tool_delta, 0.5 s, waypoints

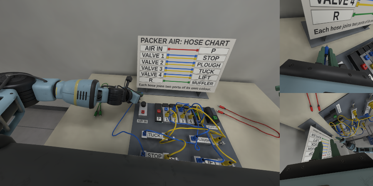R 551 272 239, -67 67 32, -43 0 -90, 25. L 3 457 376, 54 62 56, 76 -7 -65, 12. Base. Head 5 50. Camera 523, 0 76 64, 100 0 0

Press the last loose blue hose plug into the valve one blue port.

R500500500 L538521471513465441488 B500500500
